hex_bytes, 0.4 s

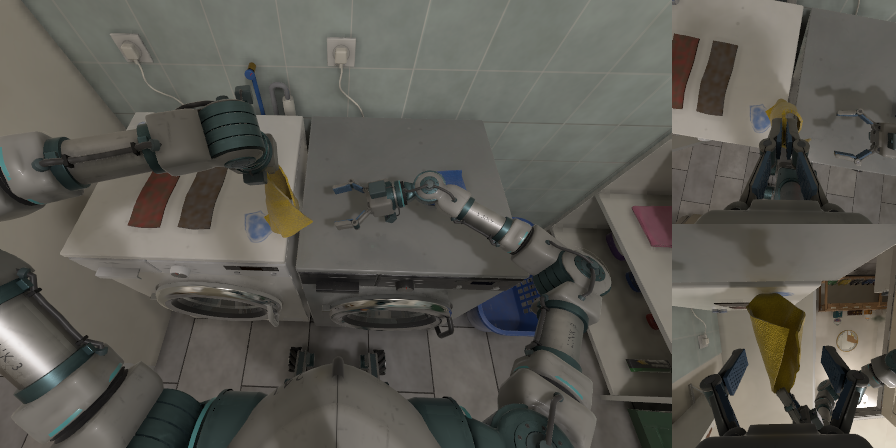R 0 595 377, -95 30 -5, 5 0 -100, 90. L -138 448 379, -5 87 50, 100 0 10, 4. Base. Head 2 61. Camera 1559, 0 87 49, 100 0 0

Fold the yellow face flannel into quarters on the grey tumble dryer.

800800800800800800105800800800800800800FFF800800800800800
